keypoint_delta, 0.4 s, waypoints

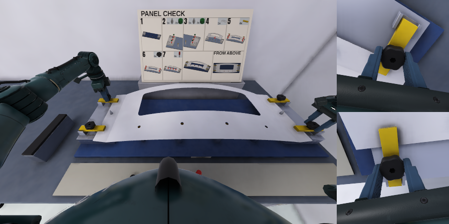R 643 399 307, 2 100 0, -11 0 99, 35. L -349 399 508, 0 100 0, -26 0 97, 35. Base. Head 0 46. Camera 496, 0 72 70, 100 0 0

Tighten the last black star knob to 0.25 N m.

R496500498476501542518500459 L497500501531500462476500538 B500500500
